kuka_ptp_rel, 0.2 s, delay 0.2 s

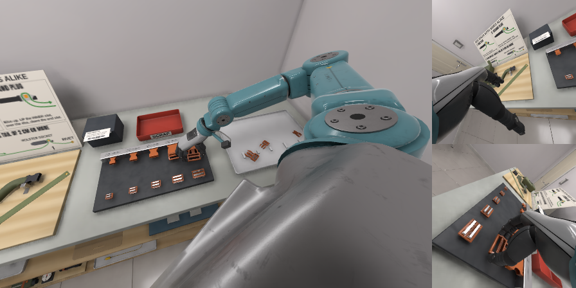R joints 70 75 -92 124 64 -34 1, 395 -243 41, 5 -2 -100, 60 80 2, 44, tips 18 11 125, 23 70 125, 7 70 125. L joints 52 36 -24 129 41 -115 44, 462 227 227, 0 0 -100, -100 0 0, 96, tips 15 12 123, 21 -106 124, 4 -106 125. Torso joints 330. Base. Head -49 52. Camera 109 -56 530, 41 -47 -78, -75 -66 0

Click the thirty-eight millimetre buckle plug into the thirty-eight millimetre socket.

R: PTP_REL {A1 0.29, A2 -0.23, A3 0.06, A4 -1.38, A5 2.05, A6 0.20, A7 -2.13}
R: GRIP(29.7)
L: PTP_REL {A1 0.07, A2 -0.07, A3 -0.10, A4 -0.09, A5 -0.06, A6 -0.01, A7 -0.01}
